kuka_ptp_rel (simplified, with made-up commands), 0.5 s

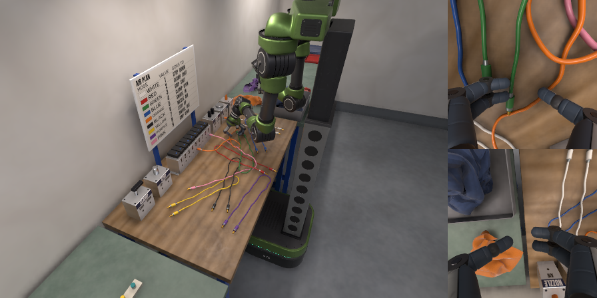R joints 28 -12 132 -38 -101 -134, 299 -421 173, -10 0 -99, 0 100 0, 26, tips 0 -22 130, 12 21 131, -12 21 131. L joints -52 4 89 -33 -91 -93, 367 -77 7, -10 -7 -99, 80 58 -12, 40, tips 0 31 130, 12 -26 131, -12 -26 131. Torso joints 707. Base. Camera -145 1180 969, 34 -71 -62, -91 -41 -3

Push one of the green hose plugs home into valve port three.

R: GRIP(26.5)
L: GRIP(34.7)
L: SET_thumb({thumb_x 0.0, thumb_y -3.9, thumb_z -1.3})
